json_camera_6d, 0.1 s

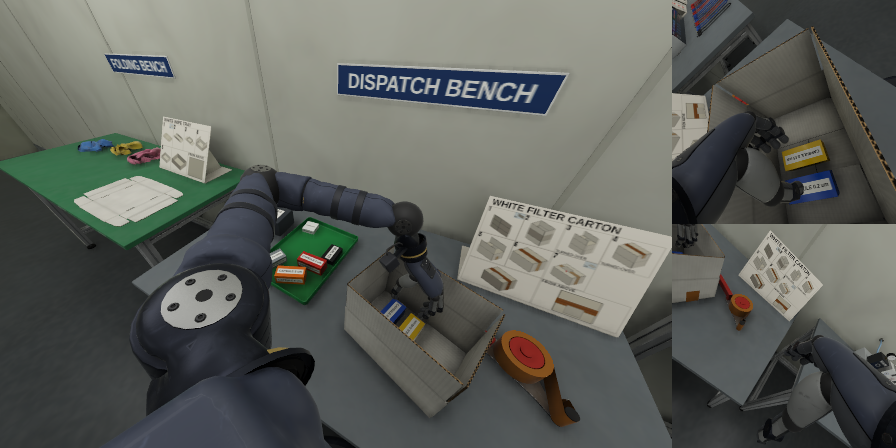R 488 356 16, 0 77 64, 39 -59 71, 96, tips 15 -12 123, 21 105 124, 4 107 125, -12 106 121, -28 104 102. L 176 191 538, -20 73 65, -82 -49 30, 55, tips 15 -11 125, 21 -82 126, 4 -82 125, -13 -83 122, -28 -85 109. Base. Head 53 39. Camera 1413, 0 -77 -63
{"right": {"position": [0.488, 0.356, 0.016], "rotation": [-0.922, -0.245, 0.299, 0.386, -0.587, 0.712], "gripper": 0.096, "thumb": [0.015, -0.012, 0.123], "index": [0.021, 0.105, 0.124], "middle": [0.004, 0.107, 0.125], "ring": [-0.012, 0.106, 0.121], "little": [-0.028, 0.104, 0.102]}, "left": {"position": [0.176, 0.191, 0.538], "rotation": [-0.538, 0.477, -0.694, -0.819, -0.490, 0.298], "gripper": 0.055, "thumb": [0.015, -0.011, 0.125], "index": [0.021, -0.082, 0.126], "middle": [0.004, -0.082, 0.125], "ring": [-0.013, -0.083, 0.122], "little": [-0.028, -0.085, 0.109]}, "base": [0.000, 0.000, 0.000], "head": [0.918, 0.686]}

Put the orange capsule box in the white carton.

{"right": {"position": [0.488, 0.356, 0.016], "rotation": [-0.922, -0.244, 0.300, 0.387, -0.587, 0.711], "gripper": 0.096, "thumb": [0.015, -0.012, 0.123], "index": [0.021, 0.106, 0.124], "middle": [0.004, 0.106, 0.126], "ring": [-0.012, 0.107, 0.121], "little": [-0.028, 0.104, 0.102]}, "left": {"position": [0.164, 0.152, 0.515], "rotation": [-0.401, 0.527, -0.749, -0.895, -0.399, 0.199], "gripper": 0.056, "thumb": [0.015, -0.011, 0.125], "index": [0.021, -0.083, 0.126], "middle": [0.004, -0.082, 0.125], "ring": [-0.013, -0.083, 0.122], "little": [-0.028, -0.085, 0.109]}, "base": [0.000, 0.000, 0.000], "head": [0.917, 0.686]}
